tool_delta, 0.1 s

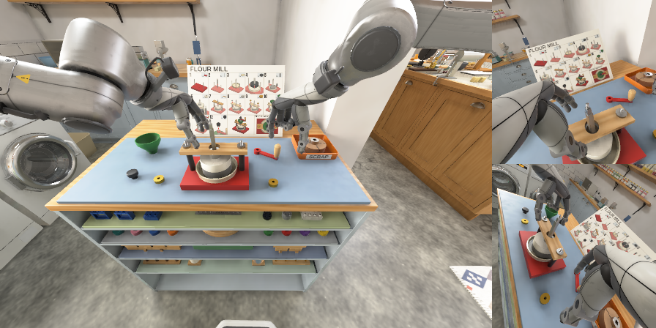R 96 214 355, 0 100 0, -61 0 79, 51, tips 11 4 134, 16 95 135, 7 47 80, -11 44 71. L -124 218 395, 36 93 2, 1 2 -100, 70, tips 12 -8 134, 26 -93 136, 7 -94 135, -11 -43 71. Camera 382, 0 63 77, 100 0 0

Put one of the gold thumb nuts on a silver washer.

R502500516500500499487t502509500i500489500m500500499r500500499 L486501476497494510499t500499500i500500500r500500500
